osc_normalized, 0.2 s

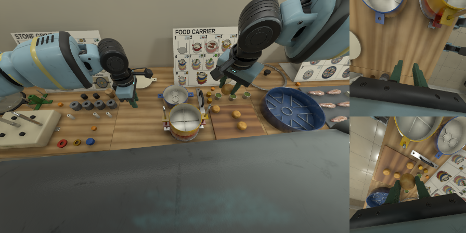R 430 -230 238, 13 -15 -98, 77 64 0, 38. L 470 133 148, 0 0 -100, -100 5 0, 27. Base. Head -6 60. Camera 150 -7 554, 49 -5 -87, -10 -99 0

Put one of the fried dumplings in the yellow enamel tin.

[-0.041, 0.234, 0.050, 0.000, 0.000, 0.000, 0.33, 0.000, 0.000, 0.000, 0.000, 0.000, 0.000, 0.50, 0.000, 0.000, 0.000, 0.000, 0.000]
